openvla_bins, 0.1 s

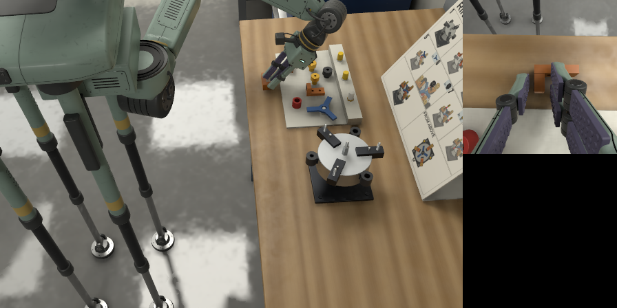R 118 -211 1392, -54 54 64, -6 -79 61, 23. Base. Camera 1009, -4 -61 -79

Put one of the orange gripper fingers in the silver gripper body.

128 128 128 128 128 128 1 128 128 128
